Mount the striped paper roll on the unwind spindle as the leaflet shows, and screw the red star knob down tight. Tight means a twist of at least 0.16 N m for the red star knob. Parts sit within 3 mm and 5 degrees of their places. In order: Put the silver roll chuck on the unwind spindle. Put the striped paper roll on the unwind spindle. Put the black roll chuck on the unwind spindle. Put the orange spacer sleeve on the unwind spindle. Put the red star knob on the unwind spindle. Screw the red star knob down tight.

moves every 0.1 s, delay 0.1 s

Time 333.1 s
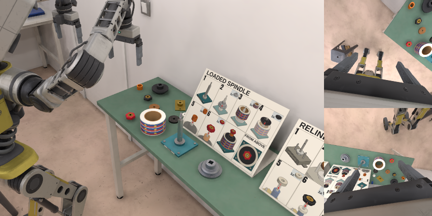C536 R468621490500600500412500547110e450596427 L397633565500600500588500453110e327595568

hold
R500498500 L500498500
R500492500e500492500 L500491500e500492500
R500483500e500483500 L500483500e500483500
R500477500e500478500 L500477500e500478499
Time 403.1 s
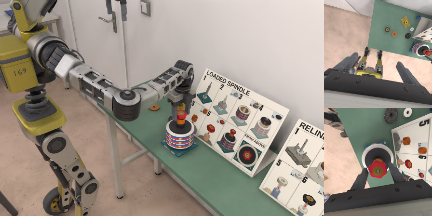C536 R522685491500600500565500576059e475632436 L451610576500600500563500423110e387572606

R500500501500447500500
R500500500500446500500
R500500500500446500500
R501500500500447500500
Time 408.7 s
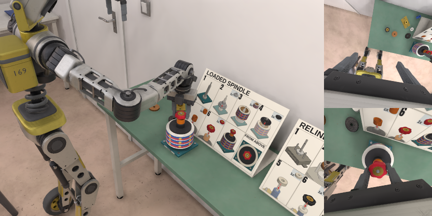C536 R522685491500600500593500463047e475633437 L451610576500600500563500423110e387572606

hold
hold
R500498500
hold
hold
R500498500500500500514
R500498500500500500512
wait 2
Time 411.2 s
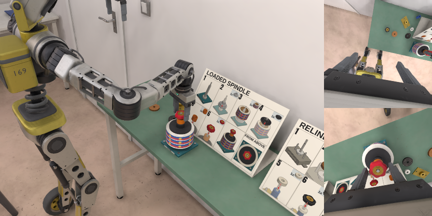C536 R522685491500600501428500570059e475631436 L451610576500600500563500423110e387572606

R500500500500446500500
R500500499500447500500
R500499499500447500500
R500499500500447499500
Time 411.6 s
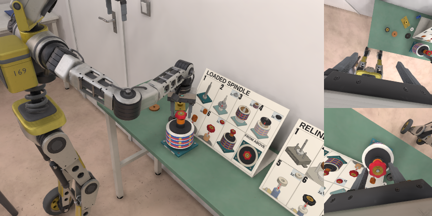C536 R522685491499600500400499497059e475631437 L451610576500600500563500423110e387572606

R500500500500447499500
R500501499500446500500
R500500500500446500500
R500500500500447500500e501495500
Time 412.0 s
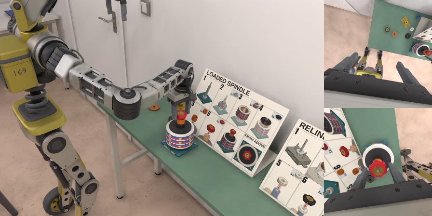C536 R522685491500600500433500425059e475631436 L451610576500600500563500423110e387572606

R500500501500447500500
R500500500500447500500
R499501500500458500500
R500500500500480500500
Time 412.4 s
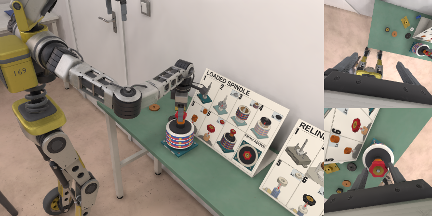C536 R522685491500600500505500400059e475630436 L451610576500600500563500423110e387572606

R500500500500495500500
hold
R500500500500500500460
R500500500500500500460
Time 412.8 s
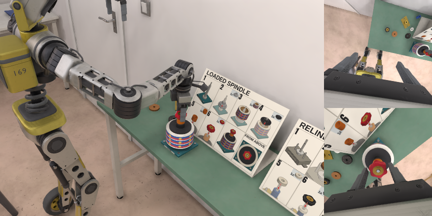C536 R522685491500600500515500401059e475630436 L451610576500600500563500423110e387572606

R500500501500500500460
R500500501500501500490
R500500500500513500490
R500500500500533500490
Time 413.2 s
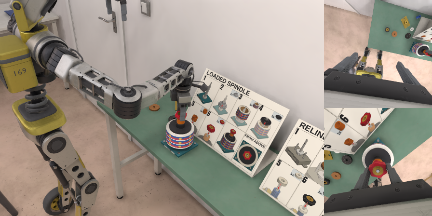C536 R522685491500600500508500400047e475630436 L451610576500600500563500423110e387572606

R500499500500548500500
R500499501500553500500
R500499501500553500500
R500499501500553500500
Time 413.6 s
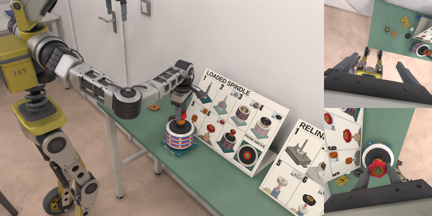C536 R522685491500600500437500422047e475630436 L451610576500600500563500423110e387572606

R500499501500554500500
R500499501500554500500
R500499501500553500500
R500499501500553500500
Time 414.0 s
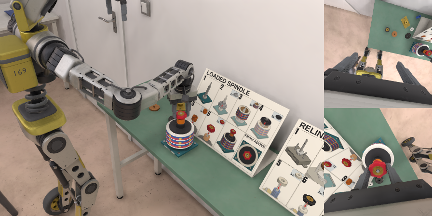C536 R522685491500600500400500491047e475631436 L451610576500600500563500423110e387572606

R500499501500554500500
R500499501500554500500
R500499501500553500500e501499501
R500499501500553500500
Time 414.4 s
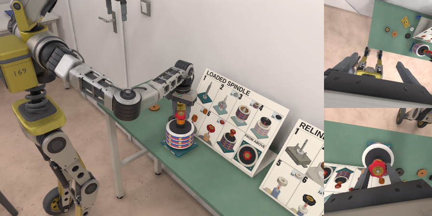C536 R522685491500600500425500566047e475631436 L451610576500600500563500423110e387572606

R500499500500554500500
R500499500500554500500
R500499500500553500500
R500498501500553500500
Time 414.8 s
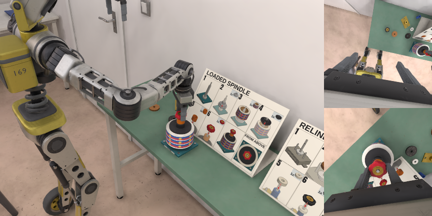C536 R522685491500600500495500600047e475632436 L451610576500600500563500423110e387572606

R500498501500554500500
R500499500500554500500
R500499500500553500500e500497499
R500498500500553500500
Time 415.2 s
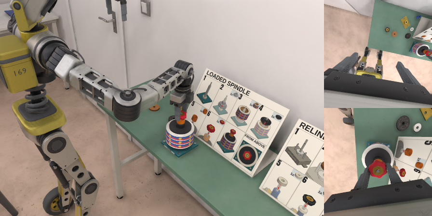C536 R522685491500600500569500573047e475632436 L451610576500600500563500423110e387572606

R500498500500554500500
R500498501500554500500
R500498501500553500500
R500498501500553500500
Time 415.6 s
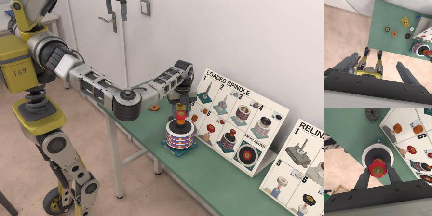C536 R522685491500600500600500501047e475632437 L451610576500600500563500423110e387572606

R500498501500542500500
R500498501500520500500
R501498501500505500500
hold
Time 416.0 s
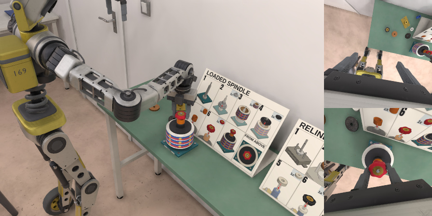C536 R522685491500600500593500463047e475633437 L451609576500600500563500423110e387572606

hold
R501498501500500500514
R501498501500500500512
hold
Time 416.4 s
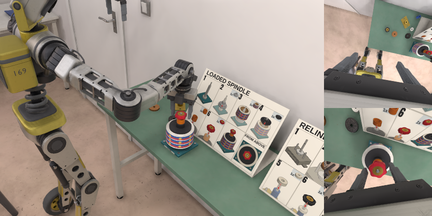C536 R522684492500600500593500463059e475633437 L451610576500600500563500423110e387572606

hold
R499501499500488500500
R499500500500468500500
R499500500500454500500
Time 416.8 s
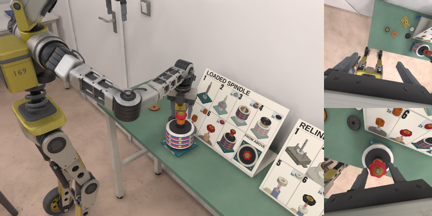C536 R522685491500600500599500484059e475633437 L451610576500600500563500423110e387572606

R500500500500450500500
R500500500500450500500
R500500500500450500500
R500500500500449500500
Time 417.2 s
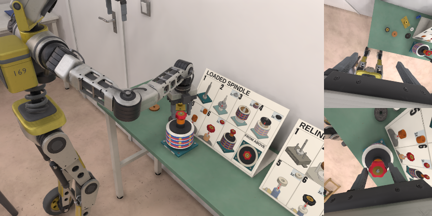C536 R522685491500600500583500556059e475632437 L451610576500600500563500423110e387572606

R500500500500449500500
R500500500500450500500
R500500500500450500500
R500500500500449500500e501496500
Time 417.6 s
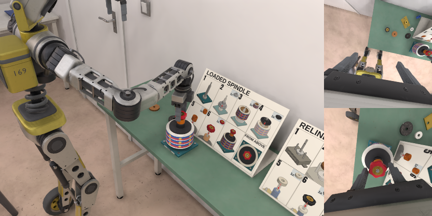C536 R522685492500600500521500598059e475632436 L451610576500600500563500423110e387572606

R500500500500449500500
R500500500500450500500
R500500500500450500500
R500500500500450500500
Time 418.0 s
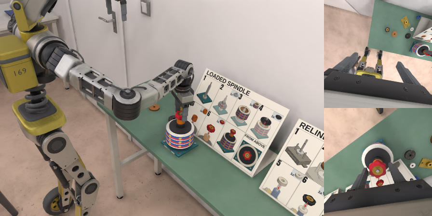C536 R522685491500600501447500585059e475631436 L451610576500600500563500423110e387572606

R500500500500449500500
R500500500499449500500
R500500500499450500500
R500500500500450500500
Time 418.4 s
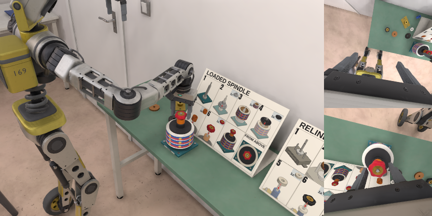C536 R522685491500600500403500525059e475631437 L451610576500600500563500423110e387572606

R500500499500450500500
R500500499500449500500
R500500500500449500500
R500500500500461500500
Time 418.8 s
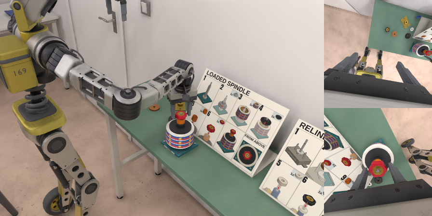C536 R522685491500600500413500451059e475631437 L451610576500600500563500423110e387572606

R500500500500481500500
hold
hold
R500500500500501500460
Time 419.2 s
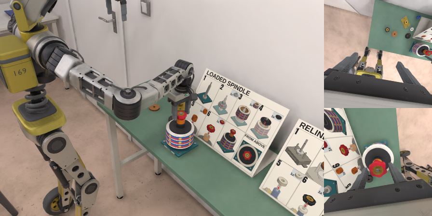C536 R522685491500600500422500437059e475631437 L451610576500600500563500423110e387572606

R500500500500500500460
R500500500500500500460
R500500500500500500490
R500500500500512500490
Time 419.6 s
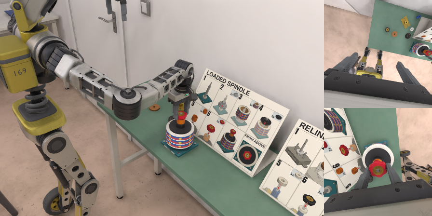C536 R522685491500600500422500437047e475631437 L451610576500600500563500423110e387572606

R500500500500532500490e500496499
R500500500500546500500
R500500500500550500500
R500500500500550500500
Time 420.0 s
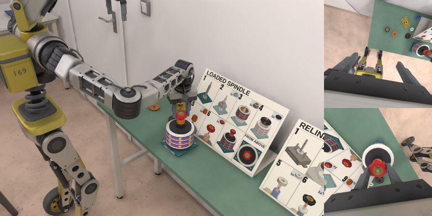C536 R522685491500600500400500492047e475630436 L451610576500600500563500423110e387572606

R500500501500550500500
R500500501500550500500
R500500500500550500500
R500500500500551500500
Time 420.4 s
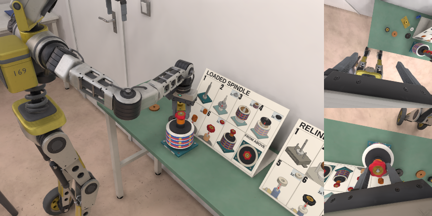C536 R522685491500600500422500563047e475631436 L451610576500600500563500423110e387572606

R500500500500551500500
R500499501500550500500
R500499501500550500500
R500499501500551500500
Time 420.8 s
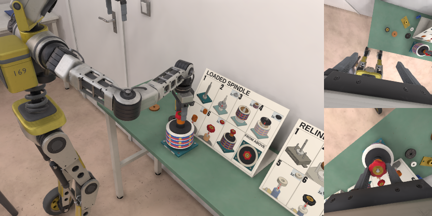C536 R522685491500600500487500599047e475632436 L451610576500600500563500423110e387572606

R500499501500551500500
R500499501500550500500
R500499501500550500500
R500499501500551500500e501499501
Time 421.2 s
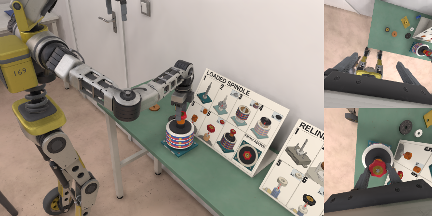C536 R522685491500600500559500581047e475632437 L451610576500600500563500423110e387572606

R500499501500551500500
R500499501500550500500
R500499501500550500500
R500499501500551500500
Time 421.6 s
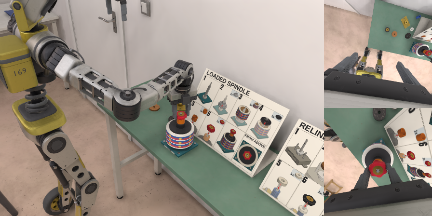C536 R522685491500600500598500518047e475632437 L451610576500600500563500423110e387572606

R500499501500551500500
R500499501500540500500
R500499500500520500500
hold
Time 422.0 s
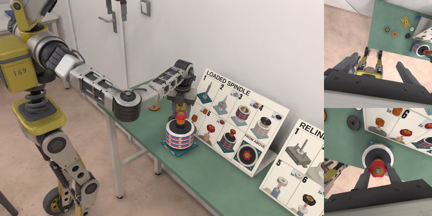C536 R522685491500600500594500466046e475633437 L451610576500600500563500423110e387572606

hold
R500499500500502500516
hold
hold
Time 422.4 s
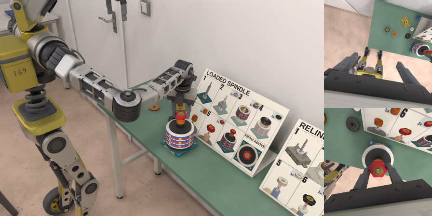C536 R522685491500600500594500465062e475633437 L451610576500600500563500423110e387572606

hold
R500499500
R500489499
R499477498
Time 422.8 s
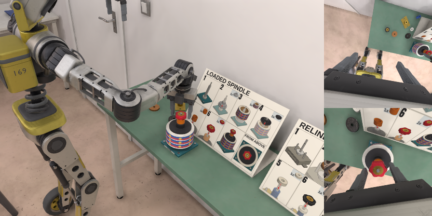C536 R522683491500600500593500464062e475633437 L451610576500600500563500423110e387572606

R496470489
R492469479
R485471469
R477474464
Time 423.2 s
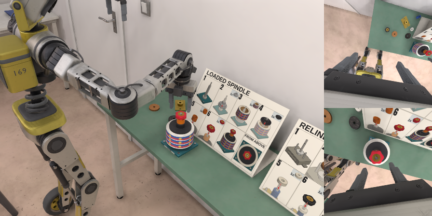C536 R518670483501600500593499464062e470624429 L451610576500600500563500423110e387572606

R467475470
R461476481e466457476
R463480490e472471484
R470484496
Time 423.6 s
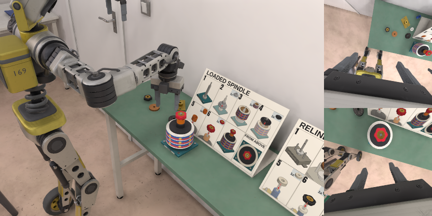C536 R505660474501600500593499464062e459608420 L451610576500600500563500423110e388572606

R483492499
hold
R500500501
hold
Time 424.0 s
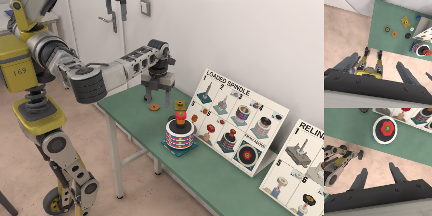C536 R499657473500600500593500464062e453603417 L451610576500600500563500423110e387572606

hold
hold
hold
hold
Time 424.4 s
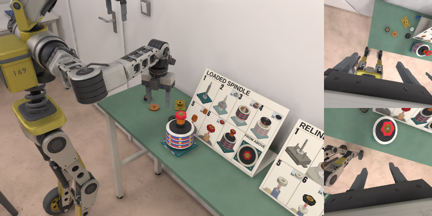C536 R499657473500600500593500464062e453603417 L451610576500600500563500423110e387572606

hold
hold
hold
hold
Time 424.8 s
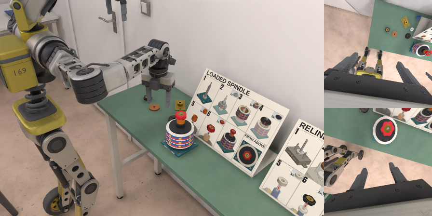C536 R499657473500600500593500464062e453603417 L451610576500600500563500423110e387572606

done
